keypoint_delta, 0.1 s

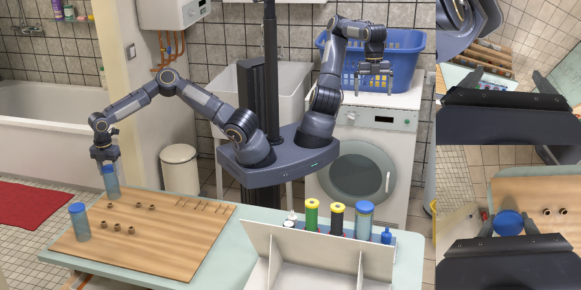R -514 1003 1721, 0 100 0, 95 0 -32, 57. L 537 771 1797, -2 98 -20, 99 0 -12, 110. Base. Camera 1125, -4 47 88, 100 8 0

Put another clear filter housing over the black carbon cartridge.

R503483499509500496492500504 L500500500 B500500500
